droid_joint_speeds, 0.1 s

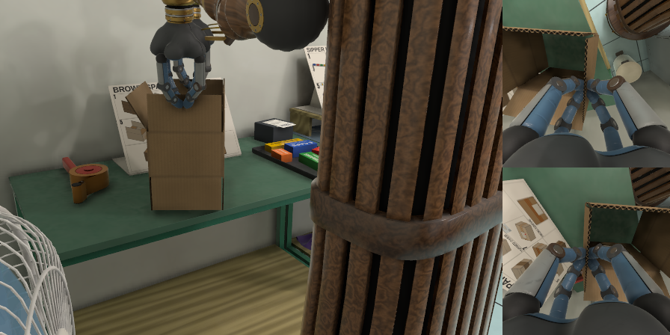R joints 26 37 -71 81 35 -94 -59, 661 -54 1098, -2 1 -100, -23 97 1, 5, tips 0 -12 176, 12 1 176, 0 12 176, -12 -1 176. L joints 20 -16 -32 120 -5 -97 22, 452 99 1100, 14 -9 -99, -97 -22 -12, 7, tips 0 13 177, 13 0 177, 1 -13 177, -13 0 177. Torso joints 764. Base. Camera -447 615 1296, 73 -59 -33, -62 -78 1

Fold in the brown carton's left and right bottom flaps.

[-0.32, 0.29, -0.10, -0.32, 0.20, 0.24, -0.78, 1.00, 0.000, 0.000, 0.000, 0.000, 0.000, 0.000, 0.000, 0.000, 0.000, 0.000, 0.000, 0.000, -0.30, -0.05, -0.15, 0.03, -0.24, 0.08, 1.37, 1.00, 0.000, 0.000, 0.000, 0.000, 0.000, 0.000, 0.000, 0.000, 0.000, 0.000, 0.000, 0.000, -0.011, 0.000, 0.000, 0.00]
